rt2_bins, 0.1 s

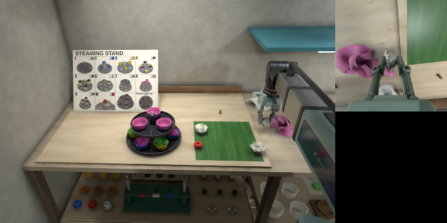R 242 -656 857, 1 0 -100, 97 26 0, 30. Base. Camera 272 268 1456, 35 -76 -55, -91 -40 -3

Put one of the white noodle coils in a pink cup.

0 138 139 129 128 128 128 189 128 128 128
